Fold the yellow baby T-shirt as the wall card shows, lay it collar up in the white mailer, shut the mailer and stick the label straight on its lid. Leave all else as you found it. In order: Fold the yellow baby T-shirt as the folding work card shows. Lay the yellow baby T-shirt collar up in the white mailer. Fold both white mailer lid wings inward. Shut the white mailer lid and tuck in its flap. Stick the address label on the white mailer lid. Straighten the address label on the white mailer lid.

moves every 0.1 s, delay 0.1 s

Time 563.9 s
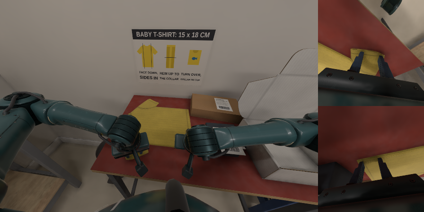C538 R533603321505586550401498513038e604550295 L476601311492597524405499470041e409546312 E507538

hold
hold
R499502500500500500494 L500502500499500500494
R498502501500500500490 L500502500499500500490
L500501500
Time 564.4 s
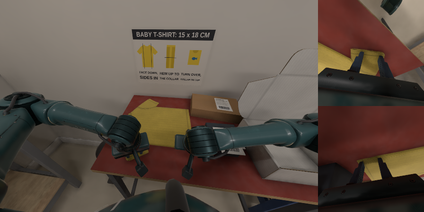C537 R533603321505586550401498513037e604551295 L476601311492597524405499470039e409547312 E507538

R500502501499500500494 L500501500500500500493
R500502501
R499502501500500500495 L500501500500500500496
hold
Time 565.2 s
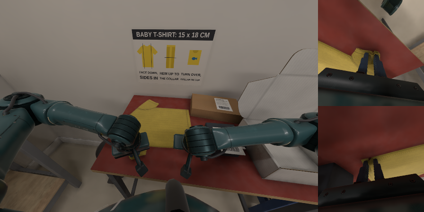C537 R532603322505586550401499513014e603551296 L477601311492597523404500470014e409547312 E507538

hold
R500501500500500500495 L500501500500500500496
R499502501
R499502501500500500497 L499501500500500500496
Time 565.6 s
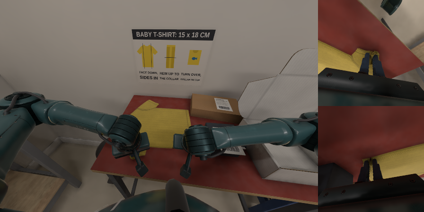C537 R531603322505587550401499513009e603550296 L477601311492597524405499470011e409546312 E507538

hold
R499501500
R498501500
hold
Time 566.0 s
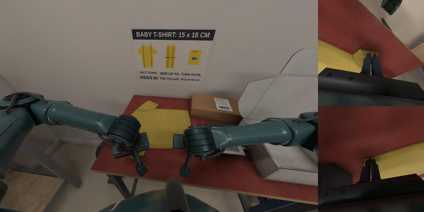C537 R531603322505586550401499513004e602551296 L477601311492597524404500470005e409547312 E507538

hold
hold
hold
R499499500498500501500 L500496500498501500500
R500497500495500501500 L500491501497502500500
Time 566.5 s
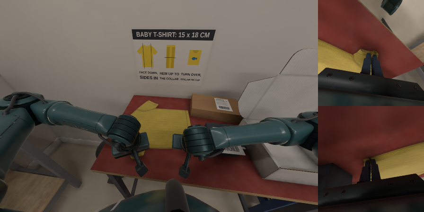C537 R531603322505587550401499513004e602551296 L477601311492597523404499471005e409547312 E507538

R501495501494500501500 L500488502497503499500
R500495501494500500500 L500488502496503499500
R500495502493500500500 L501488504496503499500
R500494503492500501500 L501487506496503499500
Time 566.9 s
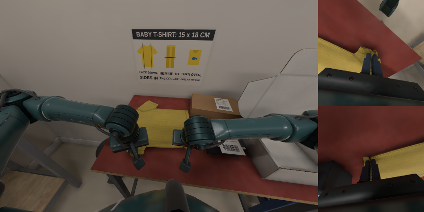C537 R530601322504591541401499513004e602549296 L477596312494598518403499475005e407544311 E507538

R501493504492500501500 L501486508495503499500
R501493504492500501500 L502486510495504499500
R500494504491500502500 L502486512495504499500
R500494504490500501500 L501487513494504499500
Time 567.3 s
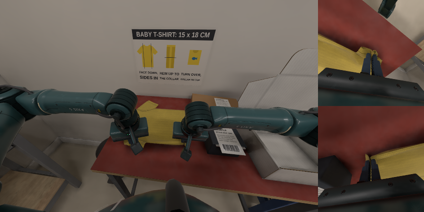C538 R531599323503595530401499513004e603547296 L478590316497599511402499480005e406541310 E507538

R500494506490500501500 L502488515494504499500
R500495507490500501500 L502489517494505499500
R501497507489500502500 L503490519494505499500
R501498507489500502500 L503493520494505499500
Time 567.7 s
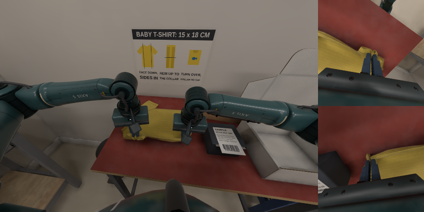C538 R531596326501599514401499513004e602546297 L478585323499600502401499487005e406539310 E507538

R501498508489500501500 L502494522494505499500
R502498508489500501500 L502495524494505499500
R502499508489500501500 L502498525494505500500
R501500508489500501500e495500503 L504501525493505500500e514498507
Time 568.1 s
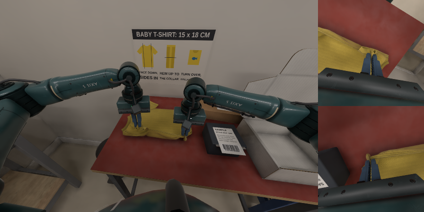C537 R531596329499600497401499514004e600546298 L480583333500600492400500495005e409539312 E507538

R501500508489500501500e490504505 L503503525494505500500
R501501507489500501500e491505504 L503504523494505500500
R501503507489500502500 L503507521494505500500
R501503507489500501500 L502510519494505500500
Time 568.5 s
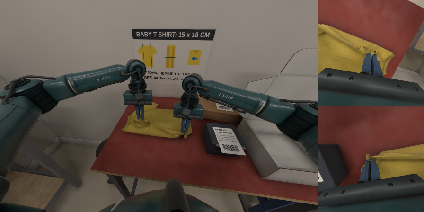C537 R532596332497598480401499514004e595547300 L481584344499598482400500503005e416538315 E507538

R501503506490500501500e488497506 L501510516495504500500
R501503504491500501500e489493506 L501511513495504500500
R501503504491500501500e490493505 L501511511495504501500
R500503504491500501500e488498505 L501512509495504501500
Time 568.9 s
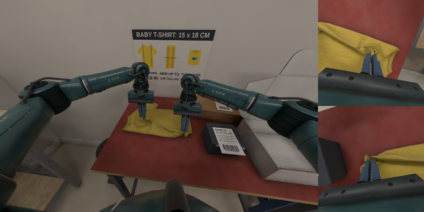C537 R532598334495594466401500514004e591547303 L482589350498597474400501509005e423541318 E507538

R500503503492500501500e488499505 L501512508496504501500
R500504502493500501500 L501511506496503501500
R501504501493500501500e492498503 L500511503496503500500
R501504501493500501500e491499503 L500510502496503500500
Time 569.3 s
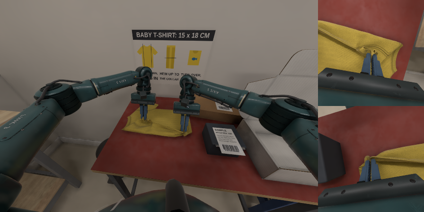C537 R532599335494588453401500513004e586546305 L482595354495594466401500515005e429543320 E507538

R500502501494500500500e491499502 L500509502497503501500
R500503500495500500500 L501508502498502501500
hold
hold
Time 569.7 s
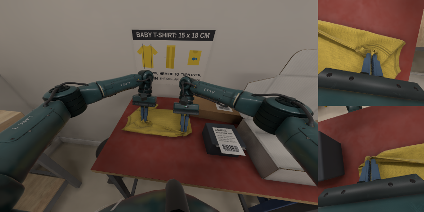C538 R532601335493584446401501514004e582546306 L483599354493592462402500518005e433546320 E507538

hold
L499500500
R499500499 L499500499 B501499500
R498500497 L498500497 B503499500
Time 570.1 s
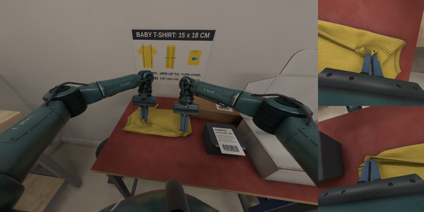C538 R532601335493584446401501514004e582546306 L482599354493592463402500518005e433546320 E507538

R498500495 L498500495 B505498500
R497500493 L497501493499501500500 B507498500
R497500492e505496499 L496500492 B509497500
R496501492e504497499 L496500492500500500500 B509497500
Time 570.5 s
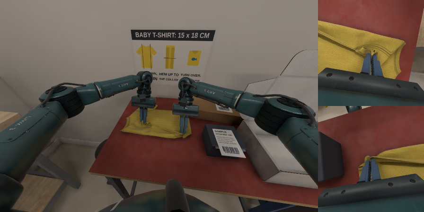C537 R531600332493584446401501514004e583546305 L481599352493592462402500519005e430546319 E507538

R496500492 L496500492 B509497500
R496500492 L496500492 B508497500
R497500494 L497501493 B507498500
R498500495 L498500495 B505499500
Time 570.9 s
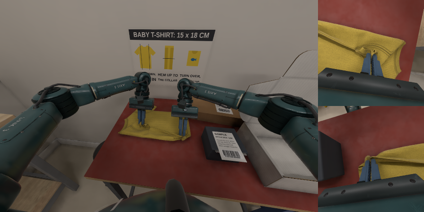C538 R529600329493584446401501514004e584545305 L480599348493592462402500519005e426546318 E507538

hold
L499500499 B501499500
R500500499
R499500499 L500500499
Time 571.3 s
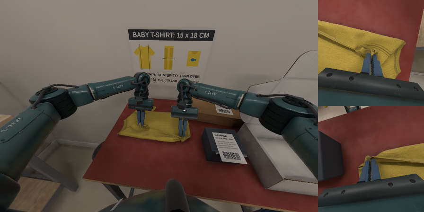C537 R529600328493584446401501514004e585545305 L479598347493592462402500519005e425546318 E507538

R499500498 L499500498 B501500500
R499500497 L498500497 B503499500
R499500498 L499500498 B504499500
R499500497 L499500497 B504499500
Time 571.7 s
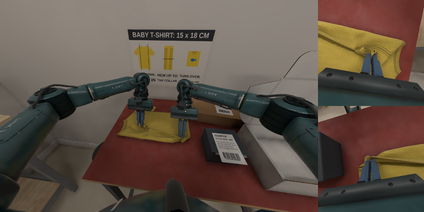C537 R528600327493584446401501513004e585545304 L479598346493592462402500519005e424546318 E507538

R498500496 L498500496 B503499500
R498500496 L498500496 B504498500
R498500496 L498500496 B504498500
R498500496 L498500496 B505498500
